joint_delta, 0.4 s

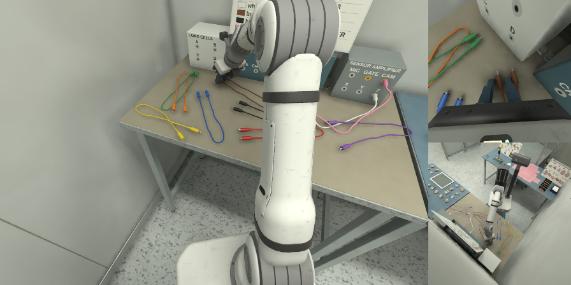R joints 7 28 91 26 38 -49, 721 -20 17, 46 21 -86, 42 -91 0, 25. Torso joints 307. Base. Head -10 49. Camera 1 137 475, 64 -11 -76, -17 -98 0

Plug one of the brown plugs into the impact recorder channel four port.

R500503503506493494475 B500500500
